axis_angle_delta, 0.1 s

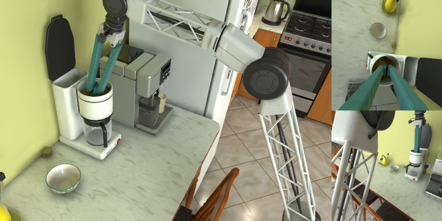R 1014 32 329, 31 0 -95, 95 0 31, 2. Camera 364 855 1042, 29 -73 -62, -90 -43 9

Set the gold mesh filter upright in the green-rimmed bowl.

position: 0.1 0.0 1.5; gripper: 0.0
